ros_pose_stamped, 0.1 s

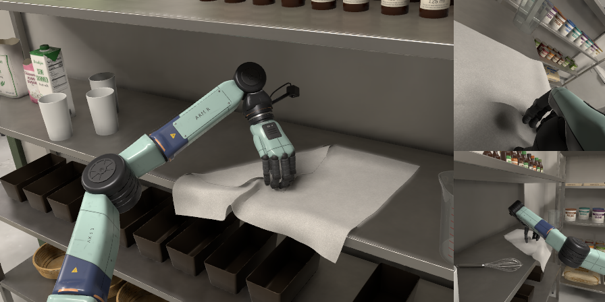R 502 348 16, 1 -1 -100, 25 -97 2, 36, tips 15 9 124, 21 59 125, 4 60 125, -12 55 122, -28 57 109. Camera 245 -662 640, 12 88 -46, 98 -17 -8
pose: {position: {x: 0.5016, y: 0.3477, z: 0.0159}, orientation: {x: 0.992, y: 0.124, z: 0.002, w: 0.007}}
gripper: {position: 0.0355}
thumb: {thumb_x: 0.0146, thumb_y: 0.0089, thumb_z: 0.1244}
index: {index_x: 0.0207, index_y: 0.0587, index_z: 0.1252}
middle: {middle_x: 0.0042, middle_y: 0.0600, middle_z: 0.1252}
ring: {ring_x: -0.0125, ring_y: 0.0552, ring_z: 0.1220}
little: {little_x: -0.0280, little_y: 0.0568, little_z: 0.1093}

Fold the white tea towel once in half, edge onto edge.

pose: {position: {x: 0.5004, y: 0.3525, z: 0.0109}, orientation: {x: 0.992, y: 0.125, z: 0.000, w: 0.010}}
gripper: {position: 0.0331}
thumb: {thumb_x: 0.0148, thumb_y: 0.0071, thumb_z: 0.1244}
index: {index_x: 0.0207, index_y: 0.0537, index_z: 0.1252}
middle: {middle_x: 0.0043, middle_y: 0.0550, middle_z: 0.1252}
ring: {ring_x: -0.0125, ring_y: 0.0492, ring_z: 0.1220}
little: {little_x: -0.0280, little_y: 0.0518, little_z: 0.1093}
